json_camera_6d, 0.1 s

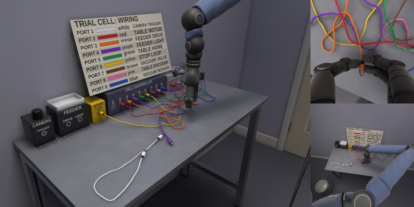R 152 7 1084, -1 91 42, 24 -41 88, 5, tips 0 -16 157, 15 8 160, -15 15 159. Camera 505, 0 -91 -41
{"arm": {"position": [0.152, 0.007, 1.084], "rotation": [-0.970, -0.110, 0.215, 0.241, -0.408, 0.880], "gripper": 0.005, "thumb": [0.000, -0.016, 0.157], "index": [0.015, 0.008, 0.160], "middle": [-0.015, 0.015, 0.159]}}

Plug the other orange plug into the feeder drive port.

{"arm": {"position": [0.152, 0.006, 1.081], "rotation": [-0.971, -0.109, 0.214, 0.240, -0.408, 0.881], "gripper": 0.000, "thumb": [0.000, -0.001, 0.148], "index": [0.015, -0.006, 0.151], "middle": [-0.015, 0.002, 0.152]}}
